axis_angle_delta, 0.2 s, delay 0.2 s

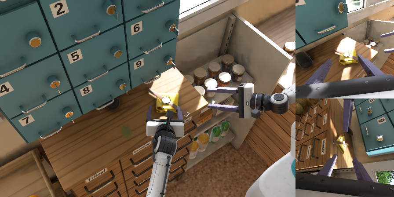R 496 2 87, 76 53 -37, 54 -22 81, 60. L 551 195 94, 70 -49 -52, -58 -82 0, 100. Camera 75 568 1074, 47 -29 -83, -55 -84 -1

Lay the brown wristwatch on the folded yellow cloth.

right position: -1.5 -3.6 2.9; rotation: 0.79 -0.47 0.40 0.1; gripper: 10.4
left position: -3.6 3.2 2.5; rotation: 0.70 0.60 0.39 0.1; gripper: 12.2
